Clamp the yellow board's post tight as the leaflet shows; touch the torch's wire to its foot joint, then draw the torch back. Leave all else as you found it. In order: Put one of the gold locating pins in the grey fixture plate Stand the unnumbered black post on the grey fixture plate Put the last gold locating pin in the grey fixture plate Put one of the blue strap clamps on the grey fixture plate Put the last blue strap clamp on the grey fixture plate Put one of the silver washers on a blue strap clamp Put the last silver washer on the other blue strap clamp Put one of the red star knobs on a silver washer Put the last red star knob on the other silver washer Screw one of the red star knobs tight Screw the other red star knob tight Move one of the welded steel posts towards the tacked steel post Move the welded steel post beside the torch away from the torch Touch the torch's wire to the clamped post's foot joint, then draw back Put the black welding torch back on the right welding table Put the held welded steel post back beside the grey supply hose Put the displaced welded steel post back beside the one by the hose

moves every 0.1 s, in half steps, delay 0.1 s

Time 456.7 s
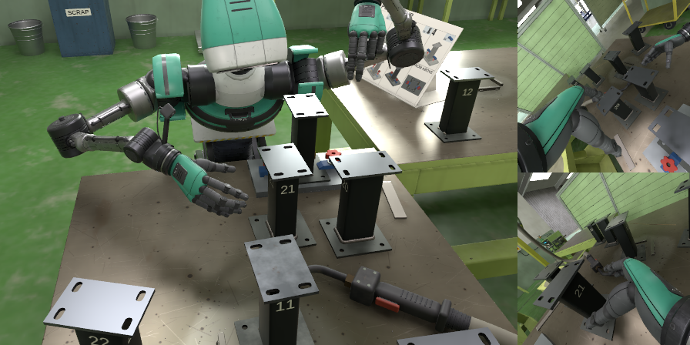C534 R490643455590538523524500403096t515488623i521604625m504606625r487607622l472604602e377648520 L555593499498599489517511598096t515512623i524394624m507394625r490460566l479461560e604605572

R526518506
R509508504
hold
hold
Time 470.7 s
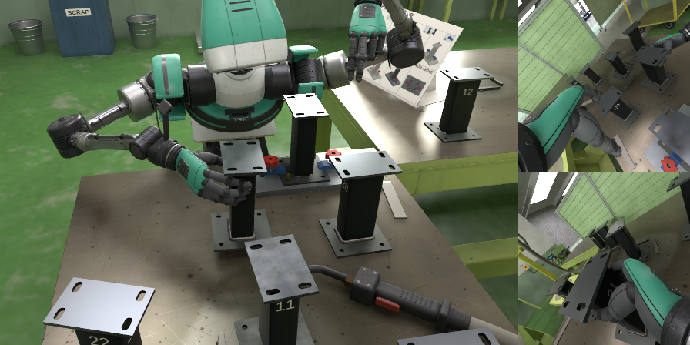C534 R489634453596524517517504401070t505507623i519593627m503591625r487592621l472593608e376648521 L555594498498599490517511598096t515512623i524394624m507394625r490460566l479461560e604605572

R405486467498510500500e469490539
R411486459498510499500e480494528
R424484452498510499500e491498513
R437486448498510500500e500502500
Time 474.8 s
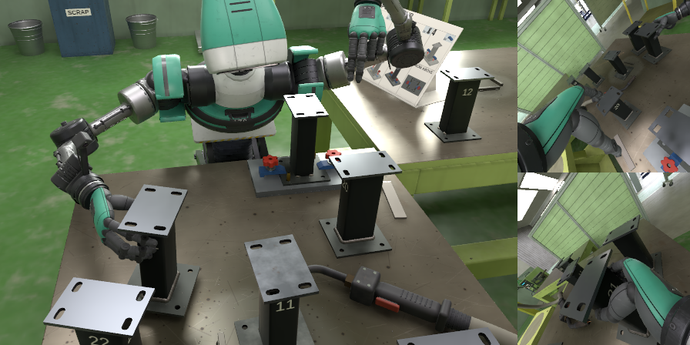C534 R454636413597524493492503400070t505507623i519593627m503592625r487592621l472594608e380650517 L555594498498599490517510598096t515512623i524394624m507394625r490460566l479461560e604605572

R499496504
R499494504
R497494505
R497496505
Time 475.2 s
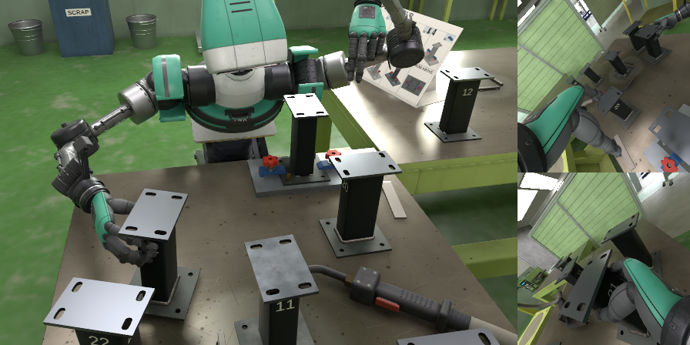C534 R454638412597524493492503400070t505507623i519593627m503592625r487592621l472594608e380650517 L555594498498599490517510598096t515512623i524394624m507394625r490460566l479461560e604605572

R499496504
R499496504
R500496506
R500498506
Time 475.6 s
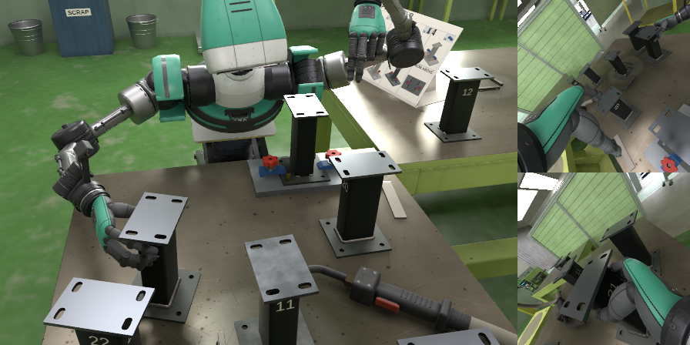C534 R454640412597524493492503400070t506507623i519593627m503591625r487592621l472593608e380652517 L555594498498599490517511598096t515512623i524394624m507394625r490460566l479461560e604605572

R501502504
R501504504
R501506504
R503504505
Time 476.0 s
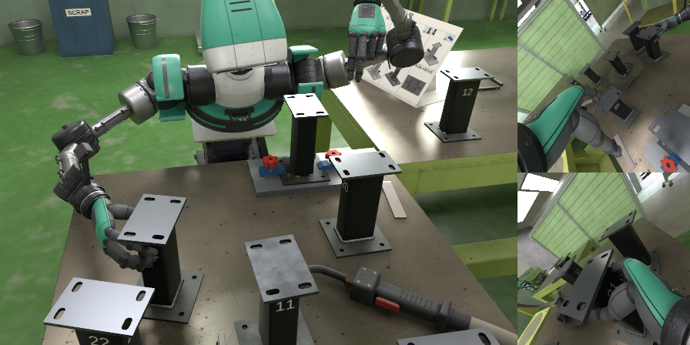C534 R454641413597523493492502400070t507507624i520593627m504591626r488592621l472593608e380652518 L554594498499599490517511598096t515512623i524394624m507394625r490460566l479461560e604605572

R503504503t508540493
R500490502500500502500
R500492502
hold
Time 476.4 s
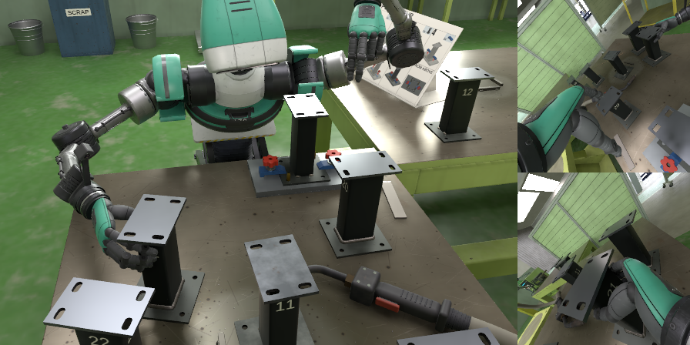C534 R454641412597523492492502400070t507507624i520593627m504591626r488592621l472593608e380653518 L555594498498599490517510598096t515512623i524394624m507394625r490460566l479461560e604605572

hold
hold
L501498504
hold
Rt507540493i501487502l501500500
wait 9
Rt506540493i501484502l499499501
hold
hold
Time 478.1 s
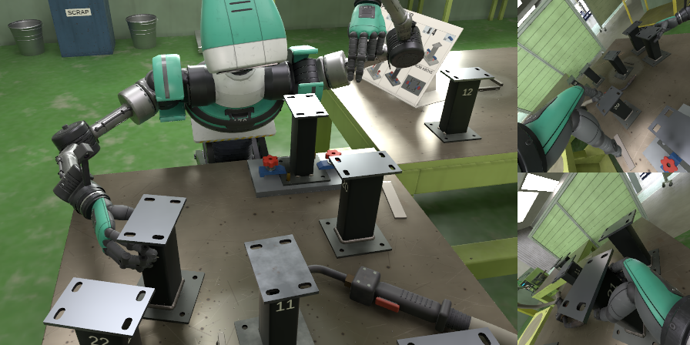C534 R454641412597523492492503400071t507506624i520594627m504591625r488591621l473592608e380652518 L555594499498599490517511598096t515512623i524394624m507394625r490460566l479461560e604605572

Rl500498501
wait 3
Rt505540492m500487498l501498501
hold
R499490502 L500500502
Rl501499500
hold
hold
R501496504500500500500t503525498i500492501m500493499r500497500l501500500
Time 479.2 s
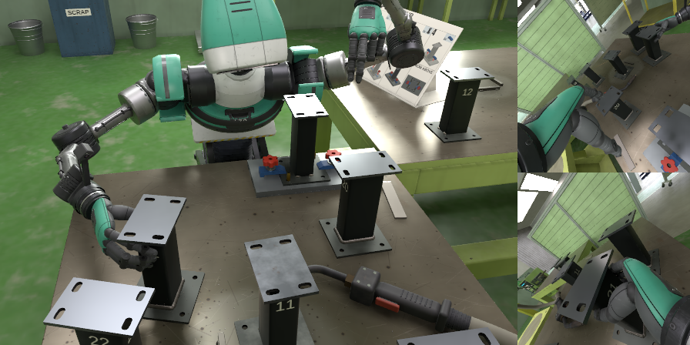C534 R454641412597523492491503400071t506506623i520593628m504590625r488591621l473592608e380652517 L555594498498599490517511598096t515512623i524394624m507394625r490460566l479461560e604605572

Rt500504500i500499500m500499500r500499500l500501500
Rt500499500i500501500m500501500r500501500
Rt500499500i500502500m500501500r500502500l500501500
Rt501498500i500501500m500502500r500502500l500502499
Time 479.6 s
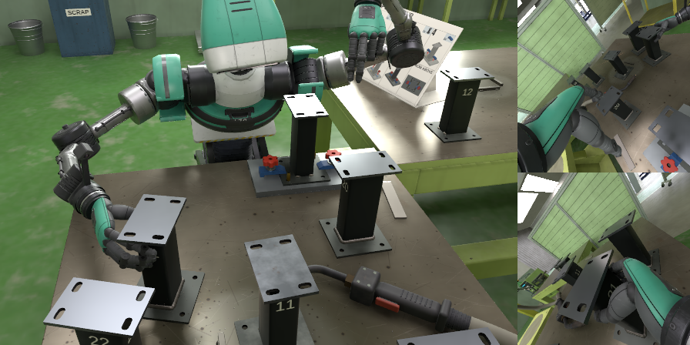C534 R454641412597522492491503400075t506504623i520596627m504592625r488592621l473593608e380652517 L555594498498599489517511598096t515512623i524394624m507394625r490460566l479461560e604605572

Rt501498500i501500500m500503500r500503500
Rt503492500i501501500m500507500r500507500l499507497
Rt506485500i501504499m500511500r500508500l500508496
Rt507486499i501507498m500511500r500510500l499511495
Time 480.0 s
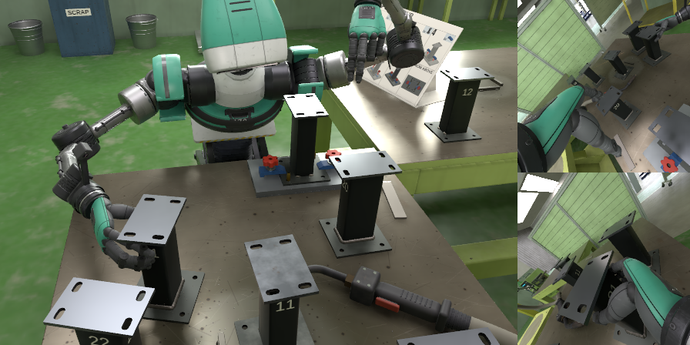C534 R454640412597523492492503400090t509495623i520601626m504599625r488599621l473597606e380652517 L555594498498599489517511598096t515512623i524394624m507394625r490460566l479461560e604605572

Ri501507498r500508500
Rt503498500i501505498
Rt502500500
Ri500501500l499502499
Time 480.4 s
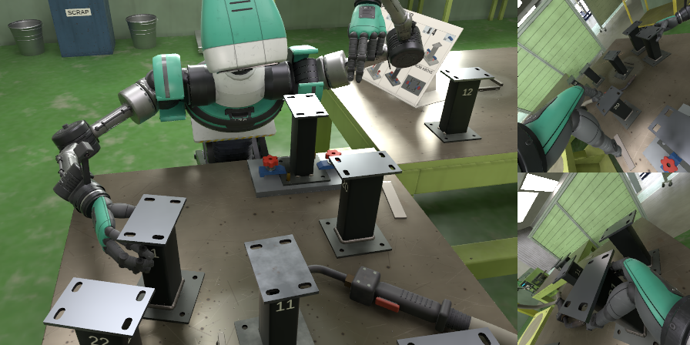C534 R454641413597523492491503400096t514487623i521606624m504606625r488607621l473603603e380652517 L555594499498599489517511598096t515512623i524394624m507394625r490460566l479461560e604605572

hold
Ri500501500
hold
Ri500499500
hold
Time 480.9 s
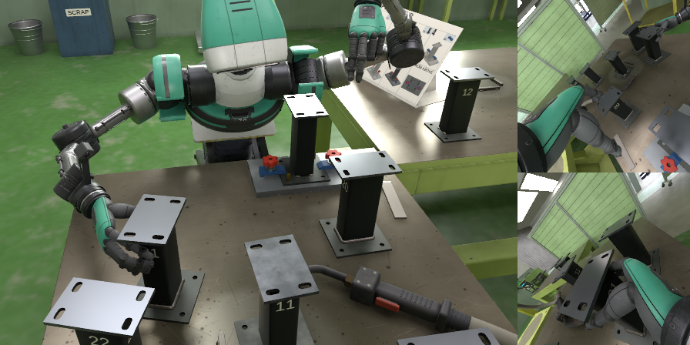C534 R454641413597523492492503400096t515488623i521606624m504606625r488607621l472604602e380652517 L555594499498599489517511598096t515512623i524394624m507394625r490460566l479461560e604605572

hold
R500498502
Ri500503499
Ri500504499
hold
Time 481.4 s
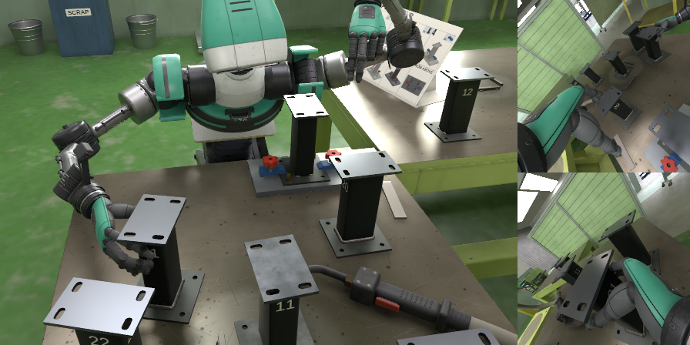C534 R454641412597523493492503400096t515488623i521604625m504606625r488607621l472604602e380652517 L555594499498599489517511598096t515512623i524394624m507394625r490460566l479461560e604605572

hold
Ri499500500
Ri500499500
hold
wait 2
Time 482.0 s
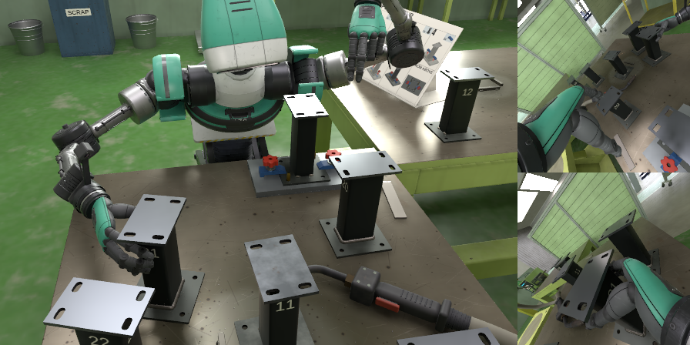C534 R454641413597523492492503400096t515488623i521605624m504606625r488607621l472604602e380652518 L555594499498599489517511598096t515512623i524394624m507394625r490460566l479461560e604605572

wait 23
R490502502
R468504504
R446504506
R429504506
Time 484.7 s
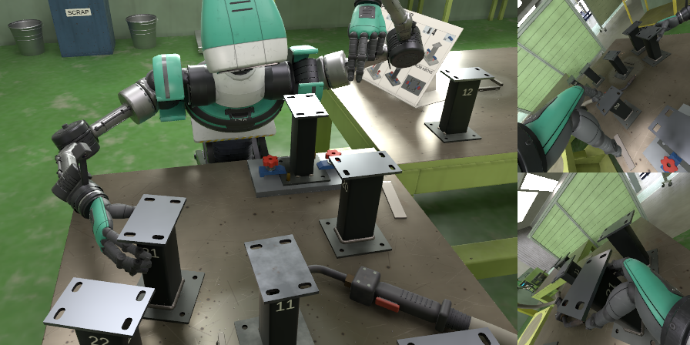C534 R450642413597523492491503400096t515488623i521606624m504606625r488607621l472604602e378653520 L555594499498599489517511598096t515512623i524394624m507394625r490460566l479461560e604605572

R423502516502498501500
R419498539505494503500
R437492568509488502500
R481490602515482502500e447462567
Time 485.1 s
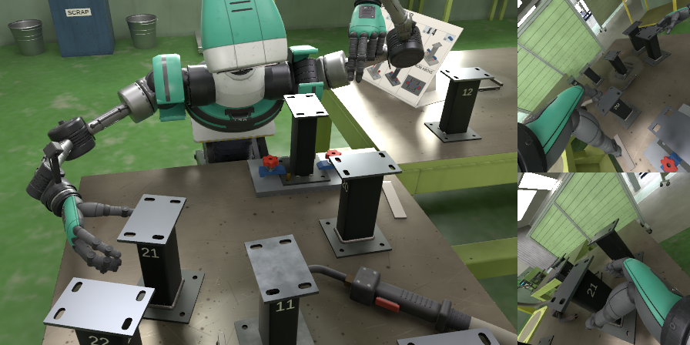C534 R437642416597524494493505400096t515488623i521606624m504606625r488607621l472604602e374652524 L555594499498599489517511598096t515512623i524394624m507394625r490460566l479461560e604605572

R525492622520478505500
R550494630522474507500
R565496617522472505500
R587500591515468502500
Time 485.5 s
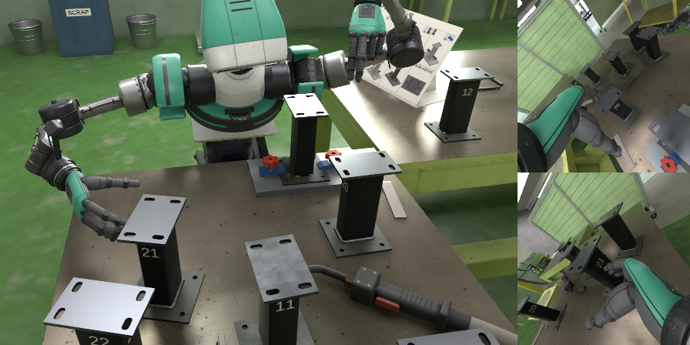C534 R437641439596527510505516401096t515488623i521606624m504606625r488607621l472605602e364644538 L555594499498599489517511598096t515512623i524394624m507394625r490460566l479461560e604605572

R610502558506468500500
R630502524498468499500e545552426
R639500503493470498500e565556407
R643498494493470496500e582550400 L500500500
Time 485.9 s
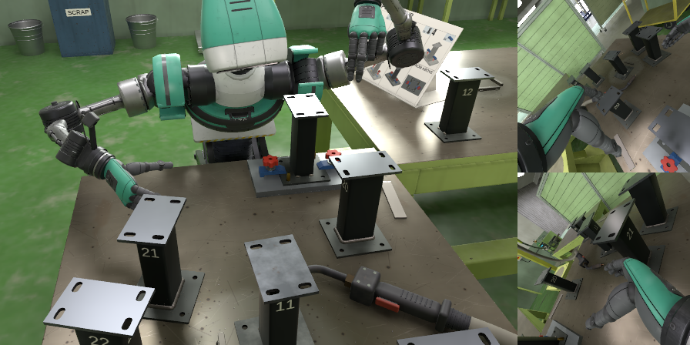C534 R457641453591526531525522406096t515488623i521606624m504606625r488607621l472605602e367647533 L555594499499599489517511598096t515512623i524394624m507394625r490460566l479461560e604605572

R643500492493472496500e592540406
R644500492491474496500e599530412
R643504494489482499500e595518428
R640508497486504502500e572504451
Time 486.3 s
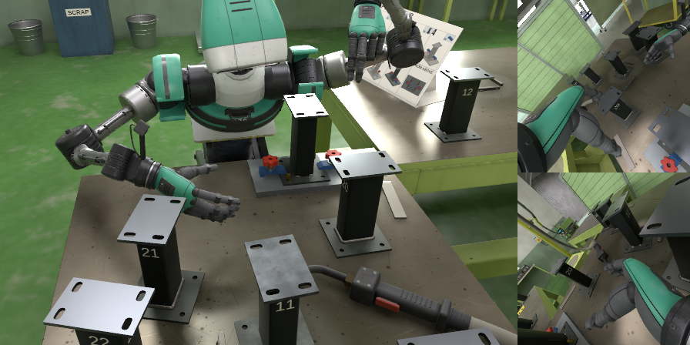C534 R486641452584526547545516412096t515488623i521606624m504606625r488607621l472605602e385655514 L555594499499599489517511598096t515512623i524394624m507394625r490460566l479461560e604605572

R636512500483524504500e549488467
R636514506479538507500e541476469
R632512507481538507500e547466465
R620508510485530504500e559474466
